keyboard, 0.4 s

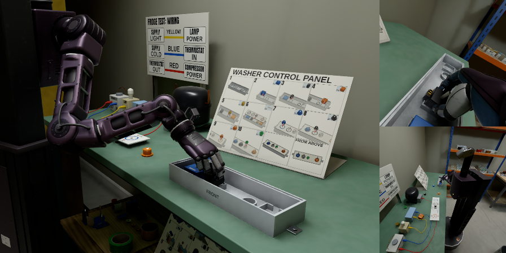R 58 334 783, 28 96 8, 62 -12 -78, 24, tips 11 21 104, 19 58 105, 5 58 105, -9 36 47, -18 35 43. Base. Camera 380, 0 26 96, 100 0 0

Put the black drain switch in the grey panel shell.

> d7 f8 s2 i2 j8 x15
